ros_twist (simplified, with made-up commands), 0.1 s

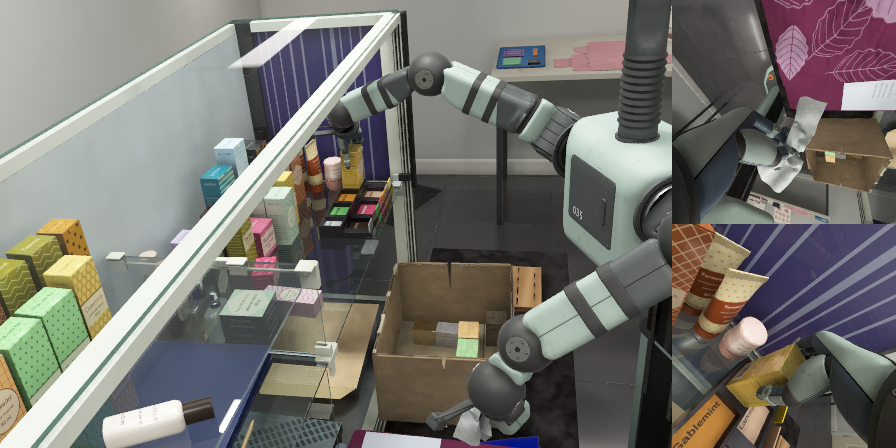R 432 -659 415, -5 -9 -99, -35 -93 10, 46, tips 15 8 104, 17 67 105, 3 66 106, -11 66 102. L 415 224 360, 4 -93 -36, 55 -28 78, 0, tips 10 -36 104, 19 -41 105, 3 -42 107, -10 -38 102. Base. Camera 702 966 1093, -11 -88 -46, -98 19 -11

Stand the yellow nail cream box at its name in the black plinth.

right_twist: {linear: {x: 0.006, y: -0.008, z: -0.023}, angular: {x: 0.00, y: 0.00, z: 0.00}}
right_gripper: {position: 0.031}
right_thumb: {thumb_x: 0.000, thumb_y: 0.000, thumb_z: 0.000}
right_index: {index_x: 0.000, index_y: 0.000, index_z: 0.000}
right_middle: {middle_x: 0.000, middle_y: 0.000, middle_z: 0.000}
right_ring: {ring_x: 0.000, ring_y: 0.000, ring_z: 0.000}
left_twist: {linear: {x: 0.000, y: 0.000, z: 0.000}, angular: {x: 0.00, y: 0.00, z: 0.00}}
left_gripper: {position: 0.000}
left_thumb: {thumb_x: 0.000, thumb_y: 0.000, thumb_z: 0.000}
left_index: {index_x: 0.000, index_y: 0.000, index_z: 0.000}
left_middle: {middle_x: 0.000, middle_y: 0.000, middle_z: 0.000}
left_ring: {ring_x: 0.000, ring_y: 0.000, ring_z: 0.000}
cmd_vel: {linear: {x: 0.000, y: 0.000}, angular: {z: 0.00}}
